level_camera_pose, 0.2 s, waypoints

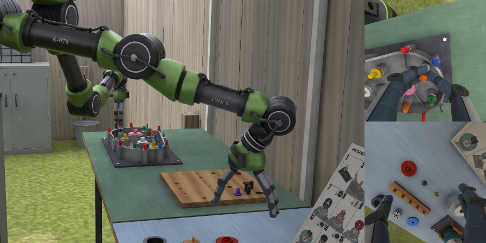R 160 433 1145, 0 100 -1, 90 0 -44, 126, tips 0 -75 146, 12 74 147, -12 74 147. L -270 463 2238, 1 100 -10, 1 10 100, 3, tips 0 10 145, 12 -4 145, -12 -15 146. Base. Camera 567, 1 20 98, 100 -3 0
R540608536500600499590500456126t500500500i500500500m500500500 L432616809501600490501510600003t500500500i500500500m500500500 B500500500

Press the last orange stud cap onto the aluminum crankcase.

L432616810501600490501510600000t500494498m500510496
